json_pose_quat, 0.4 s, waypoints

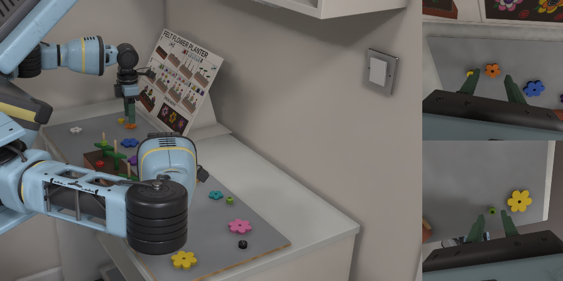R 379 -323 54, 0 0 -100, -17 -98 0, 36. L 673 284 50, 0 0 -100, -35 -94 0, 54. Base. Camera -214 -1161 784, 59 68 -44, 76 -65 1
{"right": {"position": [0.379, -0.323, 0.054], "rotation": [0.001, 0.996, -0.087, -0.002], "gripper": 0.036}, "left": {"position": [0.673, 0.284, 0.050], "rotation": [0.000, 0.984, -0.180, 0.000], "gripper": 0.054}, "base": [0.000, 0.000, 0.000]}

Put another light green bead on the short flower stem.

{"right": {"position": [0.380, -0.323, 0.024]}, "left": {"position": [0.673, 0.285, 0.050]}}
